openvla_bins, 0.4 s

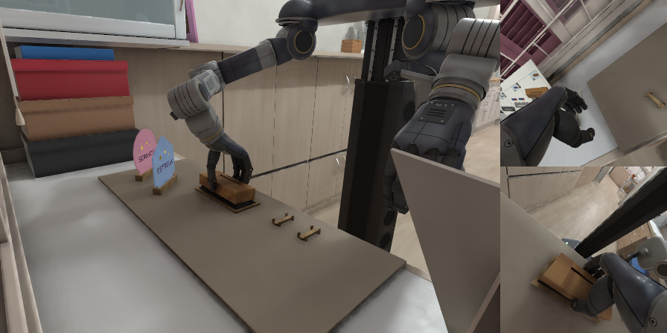R -61 43 752, -5 97 25, 75 -13 65, 52, tips 16 11 124, 21 78 125, 4 78 125, -12 78 122, -27 77 109. L 223 43 431, -2 94 33, 76 -20 62, 40, tips 15 -20 124, 21 -74 126, 4 -75 125, -12 -75 122, -28 -77 109. Base. Camera 328, 2 -95 -32

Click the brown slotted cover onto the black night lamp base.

128 130 126 133 128 124 99 127 128 129 128 128 128 128 128 128 128 128 128 128 128 128 128 128 128 128 128 128 106 128 128 128 128 128 128 128 128 128 128 128 128 128 128 128 128 128 128
